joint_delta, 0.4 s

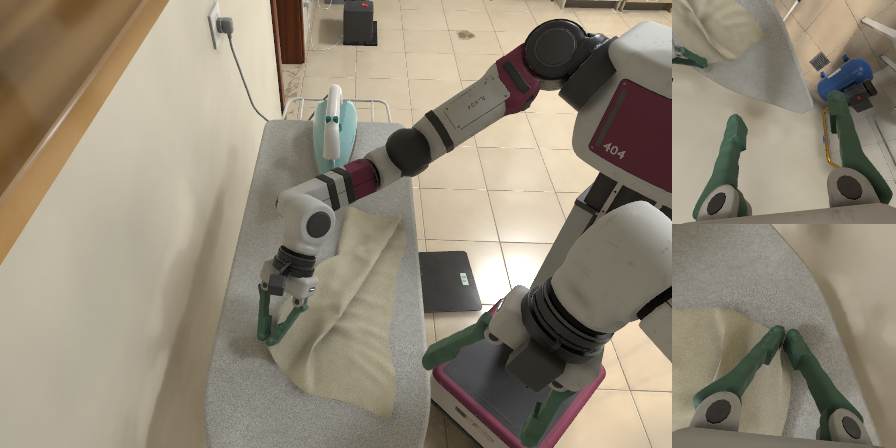R joints 45 29 42 -133 54 -32, 676 -275 924, 64 21 -74, 28 -96 -3, 2. L joints 88 13 41 -155 107 -149, 621 47 1174, 29 -16 -94, -19 96 -22, 100. Torso joints 790. Camera 858 88 1642, -45 -49 -75, -74 68 0

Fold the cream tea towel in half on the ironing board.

R514496660451662589499 L501500498500498499500
